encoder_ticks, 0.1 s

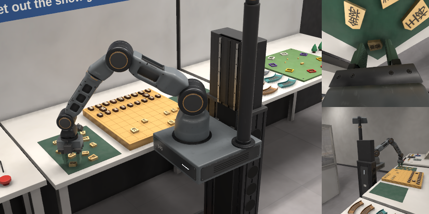R joints 33 50 94 0 36 92, 470 -269 28, 0 0 -100, -82 58 0, 44. Torso joints 495. Base. Camera 946 1176 968, -48 -76 -44, -84 55 -3
2427,2622,3116,2049,2454,3095,44,495,0,0,2048

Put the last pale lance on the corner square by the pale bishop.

2427,2638,3111,2049,2442,3089,25,495,0,0,2048
